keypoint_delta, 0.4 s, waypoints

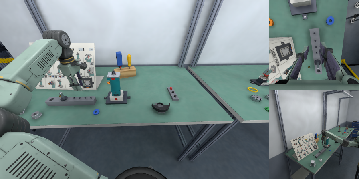R -319 340 456, 1 100 3, -9 3 -100, 34. Base. Head 9 39. Camera 482, 0 63 78, 100 0 0

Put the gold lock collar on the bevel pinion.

R479529491492502494502499494 B500500500
